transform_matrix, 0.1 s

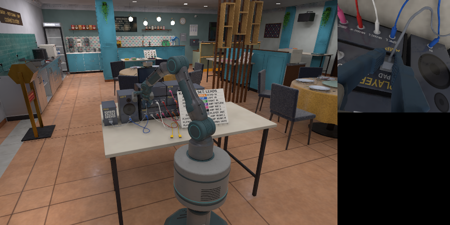R 633 287 948, 54 7 -84, -14 99 0, 19. Base. Camera -1000 402 1511, 92 -18 -36, -20 -98 -1
matrix: -0.834 -0.138 0.535 0.633 -0.116 0.990 0.074 0.287 -0.540 -0.001 -0.842 0.948; gripper: 0.019
base: 0.000 0.000 0.000

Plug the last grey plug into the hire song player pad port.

matrix: -0.833 -0.138 0.536 0.641 -0.116 0.990 0.075 0.288 -0.541 0.000 -0.841 0.947; gripper: 0.000
